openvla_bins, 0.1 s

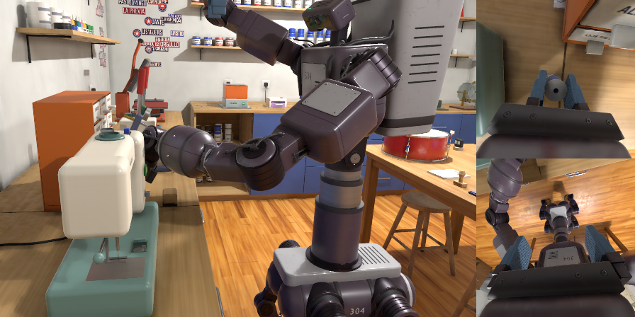R -63 -423 1104, -3 97 26, -17 -26 95, 94. L -317 93 1092, -52 83 18, -10 -27 96, 31. Camera 445, 3 -96 -26

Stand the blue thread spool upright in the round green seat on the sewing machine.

128 128 128 128 128 128 255 143 122 123 128 128 130 61
